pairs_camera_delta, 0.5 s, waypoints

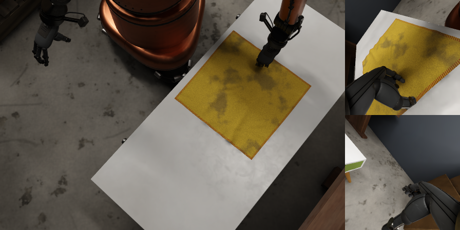R -351 -193 1070, 3 27 96, -66 73 -18, 81, tips 13 -10 103, 18 89 104, 3 90 105, -11 90 102. L 336 -208 1304, 21 4 98, 53 -84 -8, 25, tips 13 -13 105, 13 -65 106, 5 -36 63, -8 -34 56. Camera 1678, -3 -27 -96

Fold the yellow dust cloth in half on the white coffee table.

R: position x=+0 y=+0 z=+0 | L: position x=+16 y=+4 z=-34 rotation rx=-1.8 ry=-2.2 rz=-11.8 grip=+1 thumb thumb_x=+0 thumb_y=+0 thumb_z=+0 index index_x=+0 index_y=-1 index_z=+0 middle middle_x=+0 middle_y=+0 middle_z=+0 ring ring_x=+0 ring_y=+0 ring_z=+0
